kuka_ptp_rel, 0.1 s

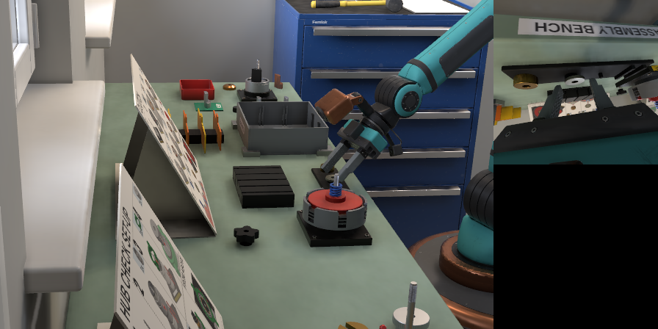R joints -33 -17 141 0 11 0, 491 278 36, 60 39 -70, -54 84 0, 50. Base. Camera 531 2014 676, 8 -94 -34, -99 -10 3

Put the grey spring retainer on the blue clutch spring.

; hold
